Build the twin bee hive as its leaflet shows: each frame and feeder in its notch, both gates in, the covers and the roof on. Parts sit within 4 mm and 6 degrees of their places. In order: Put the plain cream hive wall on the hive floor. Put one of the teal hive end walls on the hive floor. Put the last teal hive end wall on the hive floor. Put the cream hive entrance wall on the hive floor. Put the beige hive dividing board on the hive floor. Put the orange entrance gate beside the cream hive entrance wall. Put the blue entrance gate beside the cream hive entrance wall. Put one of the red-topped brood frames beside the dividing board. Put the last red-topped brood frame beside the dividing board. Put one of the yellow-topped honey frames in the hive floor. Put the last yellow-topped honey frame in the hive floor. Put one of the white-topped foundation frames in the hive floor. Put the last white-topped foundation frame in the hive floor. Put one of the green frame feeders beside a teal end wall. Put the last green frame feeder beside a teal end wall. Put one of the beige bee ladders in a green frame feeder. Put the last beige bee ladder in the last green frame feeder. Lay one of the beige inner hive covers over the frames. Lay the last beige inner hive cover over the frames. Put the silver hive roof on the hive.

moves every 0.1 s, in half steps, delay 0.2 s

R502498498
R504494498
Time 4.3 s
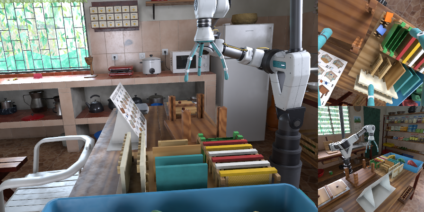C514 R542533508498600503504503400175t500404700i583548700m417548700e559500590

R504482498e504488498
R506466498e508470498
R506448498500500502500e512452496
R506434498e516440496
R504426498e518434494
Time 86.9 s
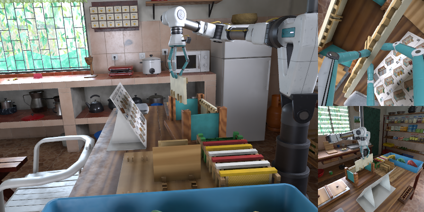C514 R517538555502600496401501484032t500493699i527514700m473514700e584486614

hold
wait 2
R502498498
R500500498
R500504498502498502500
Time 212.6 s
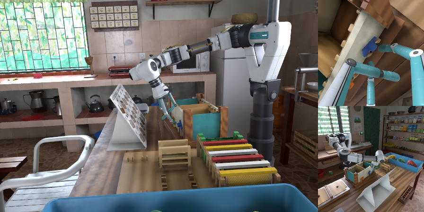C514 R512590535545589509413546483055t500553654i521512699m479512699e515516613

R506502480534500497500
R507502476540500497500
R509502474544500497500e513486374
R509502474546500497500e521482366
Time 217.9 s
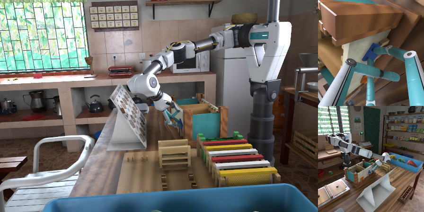C514 R516593532552574542417555505041t500553654i512506699m487506700e518510579

R500486512468502493500
R502492508476502493500
hold
hold
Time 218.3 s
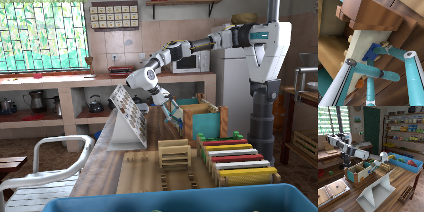C514 R516591534555579527419558494041t500553654i512506699m487506700e514509593

hold
hold
hold
hold
R502500502500500502500
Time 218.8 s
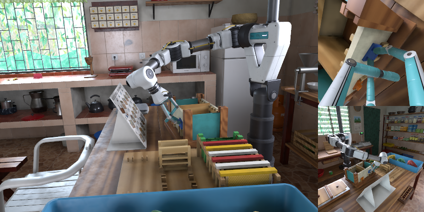C514 R516591534556579524420559492041t500553654i512506699m487506700e514510597

R502504502
R502506506494500500500
R502506506486500498500
R502504508480500498500
R502504510478500498500
R502506510480502498500
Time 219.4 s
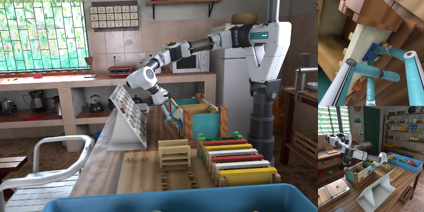C514 R516592534556580522420559491041t500553654i512506699m487506700e514510599

R502510510484502498500
R502512508486500498500
R502512506488500498500
R502510506
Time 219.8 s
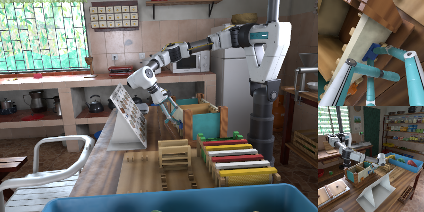C514 R516593535557581513420559484041t500553654i512506699m487506700e514512606

hold
hold
R504500500
hold
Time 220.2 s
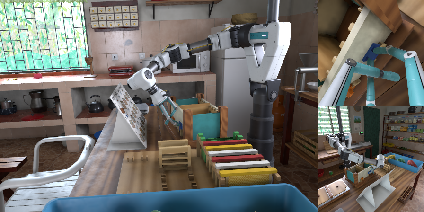C514 R516595536558581509421559481041t500553654i512506699m487506700e514513610

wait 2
R502508500
R502518500
R502526500
R504526500
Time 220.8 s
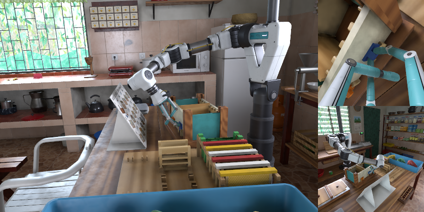C514 R516595536558581508421559481041t500553654i512506699m487506700e514514610

R504518500500500500500
hold
hold
Ri498502501m501502501
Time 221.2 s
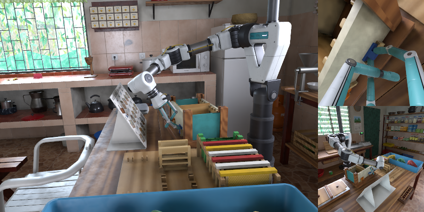C514 R516599536558581509421559481041t500553654i512506699m488506699e514516609

Ri498504501m502503501
Ri497505501m503504501
Ri494503500m504502500
R502498498i493501499m505500499
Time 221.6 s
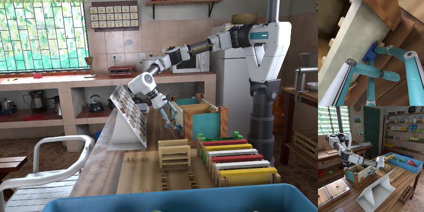C514 R516600536558581509421559481043t500553654i513508700m487508700e515516609

Ri506506500m493506500
Ri510508499m489508499
Ri510506498m489508499
Ri505500499m495501499
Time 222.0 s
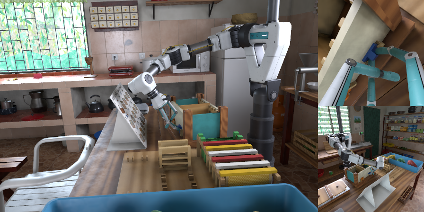C514 R516600536558581509421559481049t500553654i515512701m484512701e515516609

Ri500497500m501497500
hold
Ri498498500m502498500
Ri499499500m501499500
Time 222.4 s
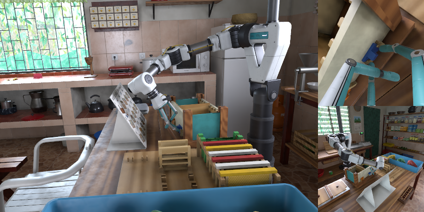C514 R516600536558581509421559481058t500553654i522514700m477514700e515516609

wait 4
R502498498
hold
hold
hold
R490480498
R478462496
R470448493
R470450495
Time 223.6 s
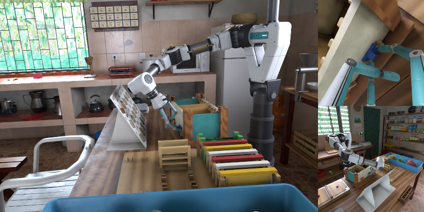C514 R515600536558581509421559481055t500553654i521513700m479513700e515516608

R480464498
hold
hold
R502496498
